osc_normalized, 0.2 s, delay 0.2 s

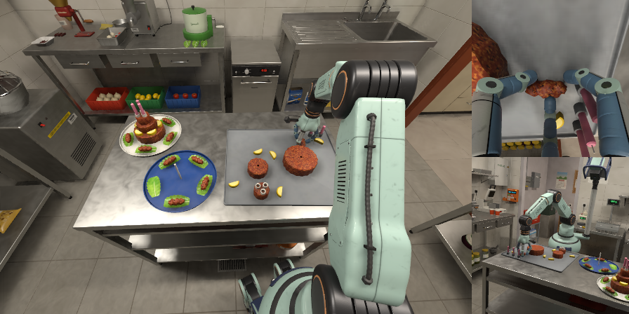R 498 -298 881, 0 0 -100, 58 -81 0, 41, tips 0 -29 147, 24 14 147, -25 14 146. Base. Head -20 52. Camera 45 185 1497, 59 -21 -78, -34 -94 0

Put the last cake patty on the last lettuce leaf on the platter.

[0.000, 0.000, 0.000, 0.000, 0.000, 0.000, 0.56, 0.000, 0.000, 0.000, 0.000, 0.000, 0.000, 0.000, 0.000, 0.000, 0.000, 0.000, 0.000, 0.000, 0.000]
